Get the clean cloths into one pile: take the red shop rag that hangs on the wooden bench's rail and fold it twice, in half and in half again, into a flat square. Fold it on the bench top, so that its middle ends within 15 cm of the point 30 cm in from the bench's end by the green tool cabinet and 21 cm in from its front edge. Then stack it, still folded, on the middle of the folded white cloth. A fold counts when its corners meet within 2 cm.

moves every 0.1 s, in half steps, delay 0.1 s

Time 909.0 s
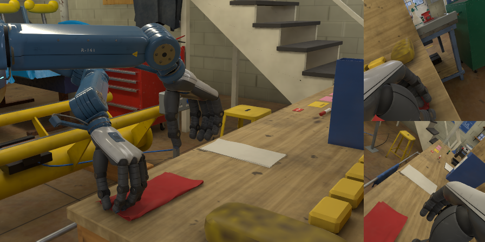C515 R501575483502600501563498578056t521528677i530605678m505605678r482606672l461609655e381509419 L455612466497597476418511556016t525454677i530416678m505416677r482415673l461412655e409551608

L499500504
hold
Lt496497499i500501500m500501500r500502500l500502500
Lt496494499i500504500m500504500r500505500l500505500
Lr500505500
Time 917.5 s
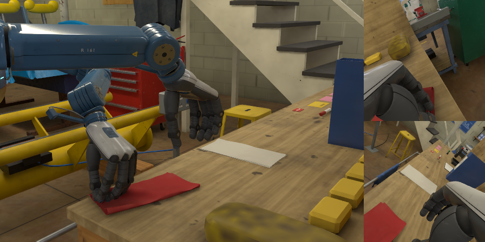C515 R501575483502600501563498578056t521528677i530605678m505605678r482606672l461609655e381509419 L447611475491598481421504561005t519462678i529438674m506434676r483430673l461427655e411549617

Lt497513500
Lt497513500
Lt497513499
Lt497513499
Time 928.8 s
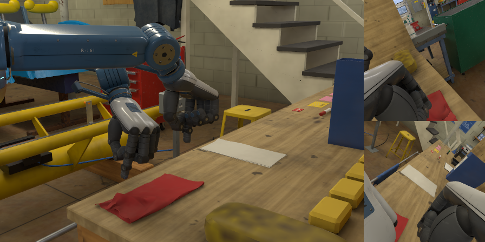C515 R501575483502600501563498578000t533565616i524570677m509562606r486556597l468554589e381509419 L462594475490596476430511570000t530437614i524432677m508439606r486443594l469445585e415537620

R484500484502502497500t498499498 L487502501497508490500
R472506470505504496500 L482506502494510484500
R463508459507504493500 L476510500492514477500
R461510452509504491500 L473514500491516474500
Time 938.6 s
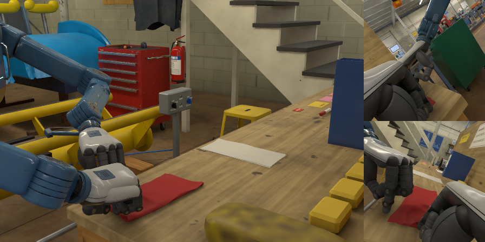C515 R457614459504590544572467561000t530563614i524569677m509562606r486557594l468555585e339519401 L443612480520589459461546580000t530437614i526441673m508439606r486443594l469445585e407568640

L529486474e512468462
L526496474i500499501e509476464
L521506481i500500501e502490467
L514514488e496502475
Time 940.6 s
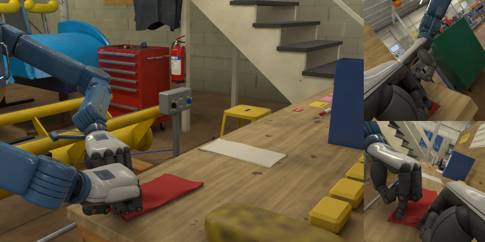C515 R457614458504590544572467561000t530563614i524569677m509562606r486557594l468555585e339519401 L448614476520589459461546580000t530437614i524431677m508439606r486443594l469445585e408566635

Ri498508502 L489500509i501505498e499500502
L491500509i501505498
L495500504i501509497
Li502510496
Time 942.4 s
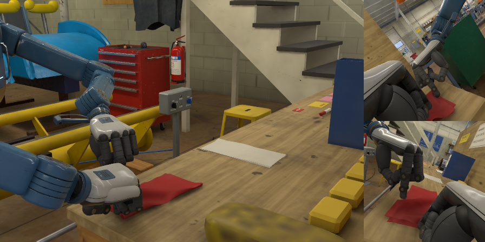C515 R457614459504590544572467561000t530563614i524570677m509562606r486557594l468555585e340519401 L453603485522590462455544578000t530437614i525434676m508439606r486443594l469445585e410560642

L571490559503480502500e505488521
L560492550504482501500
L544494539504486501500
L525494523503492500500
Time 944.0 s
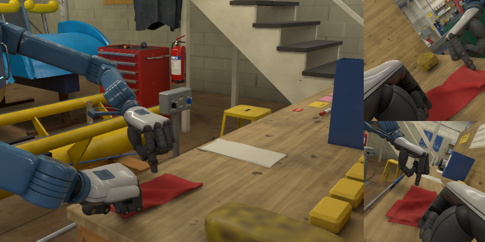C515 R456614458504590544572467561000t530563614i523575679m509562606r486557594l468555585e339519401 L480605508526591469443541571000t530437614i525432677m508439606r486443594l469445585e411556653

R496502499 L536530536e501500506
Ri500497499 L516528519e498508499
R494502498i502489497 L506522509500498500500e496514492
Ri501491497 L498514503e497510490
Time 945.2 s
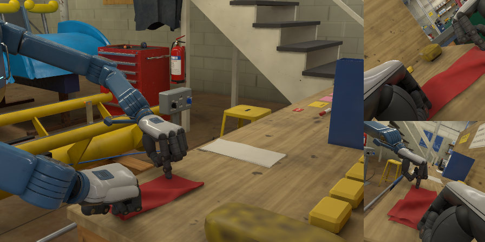C515 R456614458504590544572467561000t530563614i524568677m509562606r486557594l468555585e339519401 L488613515526591468442541571000t530437614i524432677m508439606r486443594l469445585e411556657

Ri500497499 L506502509
L504502508
hold
Li499498501
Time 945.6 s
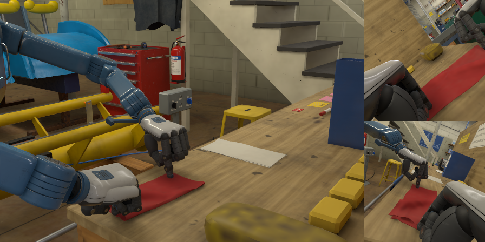C515 R456614458504590544572467561000t530563614i525567677m509562606r486557594l468555585e339519401 L489613516526591468442541571000t530437614i525433676m508439606r486443594l469445585e411556658

Ri500498499
L498502503
R496498499 L498496503
R494492498i499500500 L498488503
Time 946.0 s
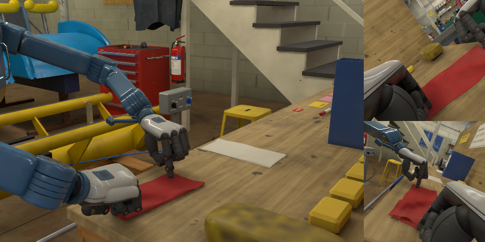C515 R456614458504590544572467561000t530563614i525566676m509562606r486557594l468555585e339519401 L489613517526591468442541571000t530437614i524432677m508439606r486443594l469445585e411556658

R492478494i500501500 L492470504
R491464491i500501500 L483452507
R492454487497498498500i500502501 L467440508502498501500e508472513
R495448489492498497500 L452440505503494502500e507474510
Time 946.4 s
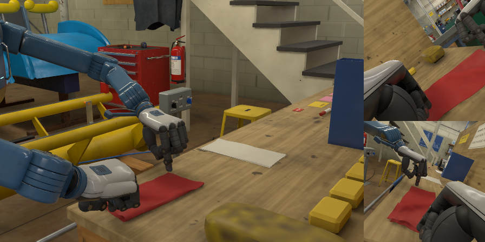C515 R455610456504590543572467561000t530562614i525565676m509562606r486557594l468555585e336518400 L487606518526591469442541570000t530437614i524431677m508439606r486443594l469445585e411554660

R506446495484498496500 L434448499507490507500i500501500
R514450498479498495500i499502501 L422458496510486510500
R514458501482498494500 L431466493511488508500
R510468500486498495500 L447478494510492507500
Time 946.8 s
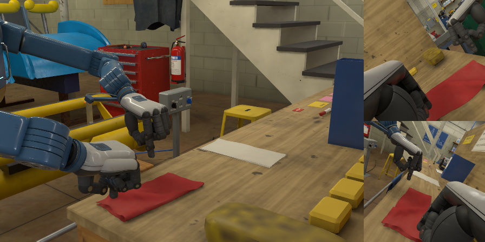C515 R457599454507594533570472566000t530563614i525567676m509562606r486557594l468555585e332516400 L473596517524594474434535567000t530437614i525433677m508439606r486443594l469445585e412551663

R504482501 L472488497
L490496500503498502500
R499498502498500499500
L497498500
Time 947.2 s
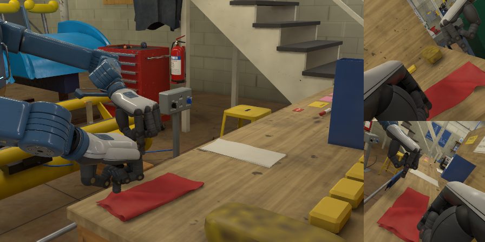C515 R459596453508596528569474568000t530563614i524568677m509562606r486557594l468555585e332515400 L468594517523595479431531565000t530437614i525433676m508439606r486443594l469445585e413550661

R496496502
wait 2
L497498500
R496498502
L497498500
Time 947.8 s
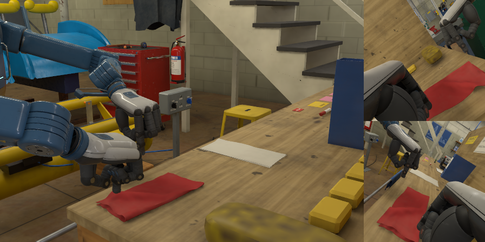C515 R458596453509596528569474568000t530563614i524568677m509562606r486557594l468555585e331515400 L468594516523595479431531566000t530437614i525433676m508439606r486443594l469445585e413549660

hold
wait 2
R494500505498506499500 L502500501500500497500
R489502512500514497500 L507504500502502494500
R483504520499524494500 L510508500503502492500
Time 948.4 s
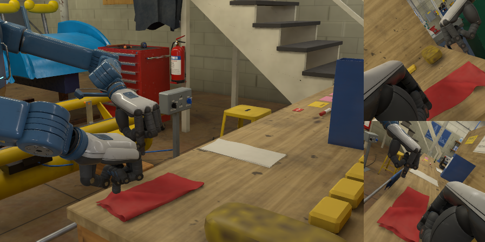C515 R458597453509596527570474567000t530563614i524568677m509562606r486557594l468555585e330515399 L469594516523595479431531566000t530437614i525433676m508439606r486443594l469445585e413549660

R481508523496530492500 L516510499503502490500
R480506525496530492500 L516512499504504488500
R480506525496528492500 L516510499504504488500
R484504518497524493500 L513506499501502491500
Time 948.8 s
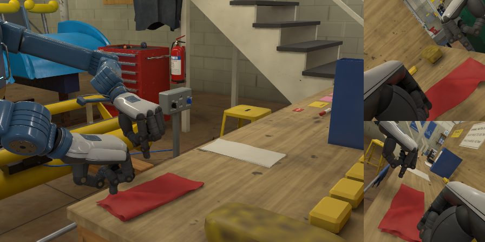C515 R455599457518596523581472552000t530563614i524568677m509562606r486557594l468555585e322512399 L472597516529594481435534568000t530437614i525433676m508439606r486443594l469445585e413550658

R489502515499516494500 L509504501501500496500
R492500511498510496500 L506502502501500496500
R493500513500508497500 L503502502501500496500
R493500510500508497500 L502502501501500496500
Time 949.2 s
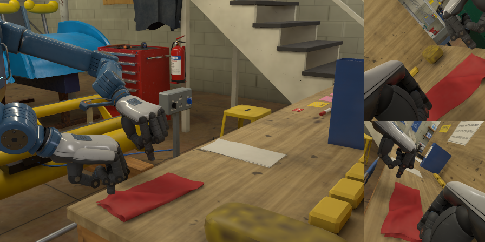C515 R453600460525595518586470541000t530563614i524568677m509562606r486557594l468556585e319509399 L475599516533593482438536569000t530437614i525433676m508439606r486443594l469445585e413551657

R490502510497508498500e509490501 L502502501
R492500511498510496500e507490500 L504502501501502496500
R489500515500510497500 L506502502
R489500515500510497500 L504504501501500496500
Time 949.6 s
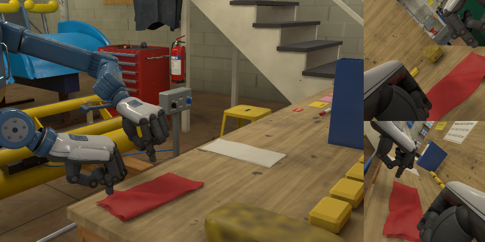C515 R452601461528595516588468536000t530563614i524568677m509562606r486557594l468556585e318507399 L477599515536592483439537570000t530437614i525433676m508439606r486443594l469445585e413551657

R491500513500512497500 L504502501501500496500
R492502511498512496500 L504502501501502496500
R492502511498512496500 L506502499502502494500
R491504513498514496500 L507506500502500494500
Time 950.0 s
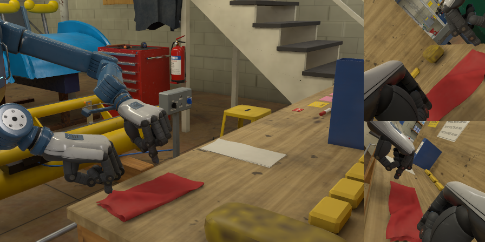C515 R451602463531594513590466528000t530563614i524568677m509562606r486557594l468555585e315510399 L478601515538591483441538571000t530437614i525433676m508439606r486443594l469445585e412552657

R486506519496520495500e508516499 L511508498502502494500
R482510524496528495500e518512498 L516512499503502492500
R482518529497532493500 L518520498503502492500e500506483
R482526532499530492500 L521530498e497510480
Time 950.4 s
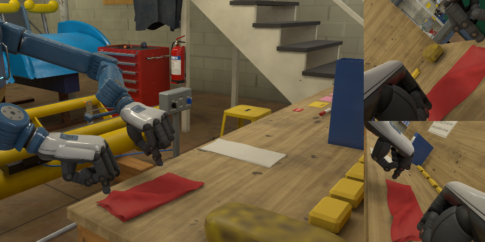C515 R449603466536593507592464514000t530563614i524568677m509562606r486557594l468555585e315514399 L482603515542589485443539573000t530437614i525433676m508439606r486443594l469445585e412553655

R485530528497526493500 L521532498500500497500e494514484
R486534522498520496500 L514530498
R491532513498512499500 L506522499
R495526506 L500516503
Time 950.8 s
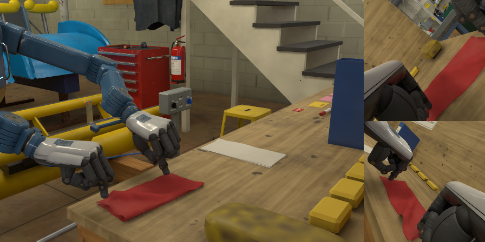C515 R446610471541591499591459496000t530563614i524568677m509562606r486557594l468556585e325517399 L486610514544589486444539573000t530437614i525433676m508439606r486443594l469445585e412556652

R496518502 L496510502
R496512502 L496506502
hold
L500502503i500499500
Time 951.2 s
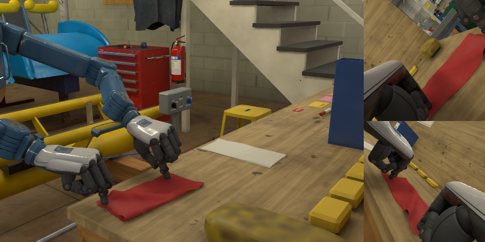C515 R445614472542591498591458495000t530563614i524568677m509562606r486557594l468556585e328518399 L486613514544589485445540573000t530437614i525433677m508439606r486443594l469445585e411558652

L505502504
L508502506i500498501
L510502507
L511502508i499496501
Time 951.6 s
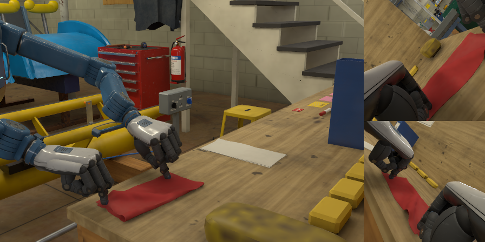C515 R445614472542591498591458495000t530563614i524569677m509562606r486557594l468556585e328518399 L487613514544589485445540573000t530437614i525434676m508439606r486443594l469445585e411558652

L513502509
L510502510
L507502507i499495502
Ri500498499
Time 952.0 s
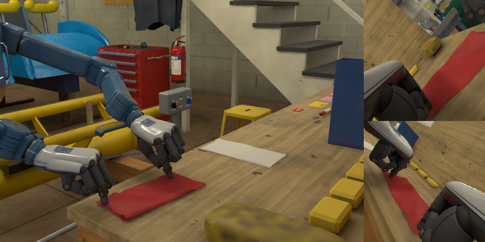C515 R445614472542591498591458495000t530563614i524569677m509562606r486557594l468556585e328518399 L489613515544589485445540573000t530437614i525434676m508439606r486443594l469445585e411557652

hold
hold
Ri501497499
Li500499500
Ri501496499
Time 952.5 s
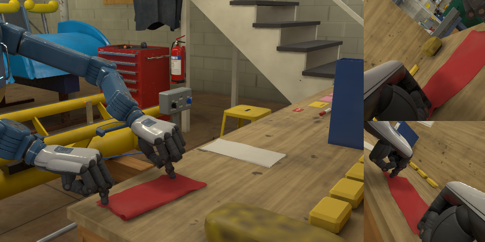C515 R446614472542591498591458495000t530563614i524569677m509562606r486557594l468556585e328518399 L490613516544589485445540573000t530437614i524430677m508439606r486443594l469445585e411557652

Ri501494498 Li499500500
Ri501494497 Li500501500
Ri501494497
Ri501494497 Li500501500
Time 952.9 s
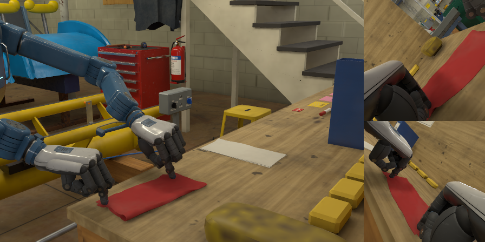C515 R446614472542591498591458495000t530563614i525567676m509562606r486557594l468556585e328518399 L490613516544589485445540573000t530437614i524430677m508439606r486443594l469445585e411557652

Ri501493497
Ri501491497 Li500501500
R496502499i501490496 L499498504i500501500
R496496499i502489495 L499494504
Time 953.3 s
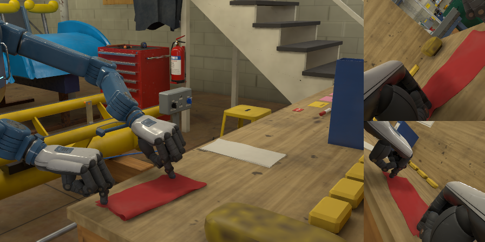C515 R446614472542591498591458495000t530563614i525566676m509562606r486557594l468556585e329518399 L490613516544589485445540573000t530437614i524431677m508439606r486443594l469445585e411557652

R498482499500498503500i502489495 L498480503502502501500
R504464495499494504500i501494497 L495464504503506502500e517458497
R509450491499486509500i499505503 L488450503506512505500e522432504
R515444486499478512500i498511505e461492499 L479444505508518506500e526412504
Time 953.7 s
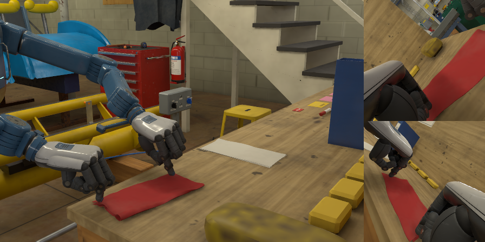C515 R446610471540592498592460496000t530563614i527555671m509562606r486557594l468556585e325517399 L490610516543589485446538575000t530437614i525433676m508439606r486443594l469445585e413553653

R522446484501472513500i498511505 L471448506510522507500
R526456481499470512500i499506502 L464460506510524507500
R527466483499472509500i499503501 L462470502508526506500
R526472484501476506500 L463476500508524506500
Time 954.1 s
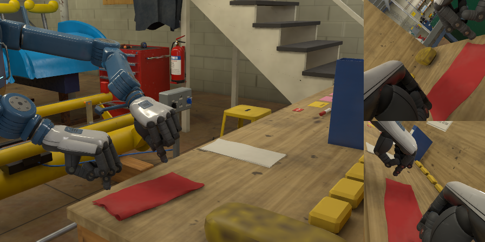C515 R450601468530595503594470515000t530563614i525566676m509562606r486557594l468556585e319514399 L484600517538591486457531585000t530437614i525433676m508439606r486443594l469445585e417536657

R522474486501478506500e519482501 L467478501507520507500e507456493
R518478486499480504500e522482501 L470478501505518506500e507438493
R515480489499482504500e522490501 L473482503505516504500e507436490
R511484495500490503500e517498500 L482486502503510502500e503458492
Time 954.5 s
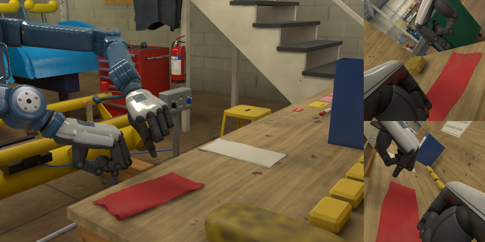C515 R455596465525597508592474531000t530563614i524568677m509562606r486557594l468556585e321511399 L476596516532593485470526592000t530437614i525433676m508439606r486443594l469445585e418523657

R504490501500496500500 L489494502
hold
hold
hold
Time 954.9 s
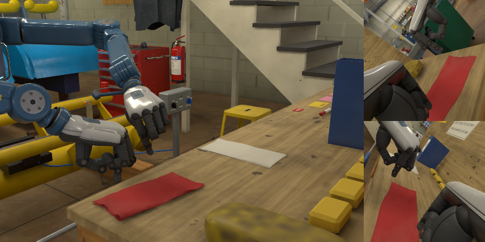C515 R457594464523597509590476536000t530563614i524568677m509562606r486557594l468556585e322510399 L474594516531594485474524593000t530437614i525433676m508439606r486443594l469445585e419518657

Lt500500504i499493502m500500501
Lt499504528i497472506m500499517r500501507l500500502
Lt495530557i497446506m498477551r499495541l501503524
Lt492562557i502433501m497435567r497464571l497482557
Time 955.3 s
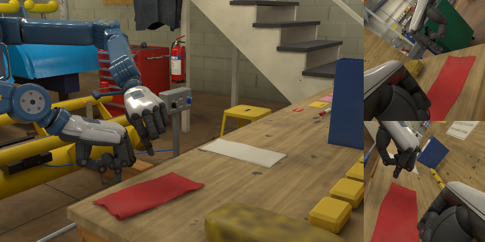C515 R457594464523597509590475536000t530563614i524568677m509562606r486557594l468556585e322510399 L474594516531594485474524593000t529438631i523419680m508439617r486444599l469446586e419518657

Lt494567533i505451497m497419550r496413567l492434564
Lt497547507i505475496m500438520r498413536l488409535
Lt499523497i505486496m501472501r500444506l494434506
Lt500510497m501490499r500481497l500468491
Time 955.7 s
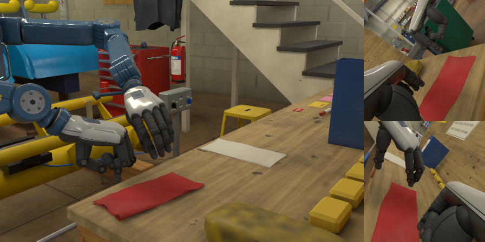C515 R457594464523597509590475536000t530563614i524568677m509562606r486557594l468556585e322510399 L474594516530594485474524594130t522509677i527359679m506357679r482359675l459372654e419518657

Ll502489495
hold
Rt500500505i499506502m500500502 Lt500501500
Rt498496529i498527506m499502519r500499508l501499502
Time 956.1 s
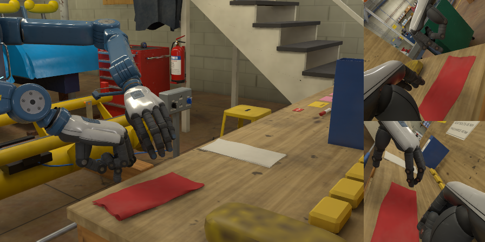C515 R457594464523597509590475536000t530563614i524568677m509562606r486557594l468556585e322510399 L474594516531594485474524593136t522515675i530356678m506351678r482350672l460354646e419518657

Rt495470556i500549506m498519549r499500536l501496523
Rt493437556i503565500m497562566r497537571l498517557
Rt494433532m498573549r496586567l490564564
Rt496450506i504525496m499558521r498588538l492587537
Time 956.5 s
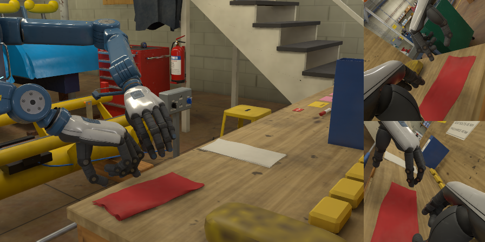C515 R457594464523597509590475536072t524520676i525627682m506599669r484572653l467559629e322510399 L474594516531594485474524593136t522516675i530356678m506351678r482350672l460353646e419518657

Rt498477497i504515496m500529502l494572503
Rm500516500r500520498l500531493
Rt500497499m500510500l501510496
Rt501500500i501502499m500499500r500501500l500503499 Li500497499m500501500r500501500
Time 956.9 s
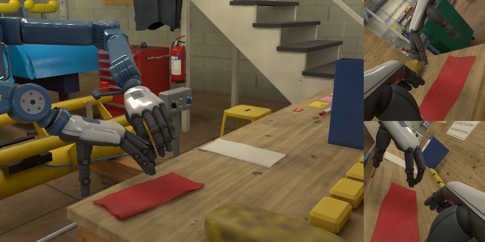C515 R457594464523597509590475536136t521485675i529645678m505646678r482649673l460643648e322510399 L474594516531594485474524593136t522516675i530356678m506351678r482350672l460353646e419518657

R500498503t500504501i500498500m500492500r500495500l500499500 L497498500500504500500t500497501i500500499m500505500r500505500l500502502
R505498504499498502500t500507501i500495500m500489500r500491500l500496502 L497498500501508498500t500493501i500504499m500508500r500508500l500505503
R514498505498494503500t500510501i500495499m500489500r500490500l500494503 L498498499502516497500t500490501i500506499m500510500r500510500l501507504
R523498506498492503500t500510500i501497498m500489500r500490500l499495502 L498498496504524498500t500489500i500506498m500510500r500510500l501508504
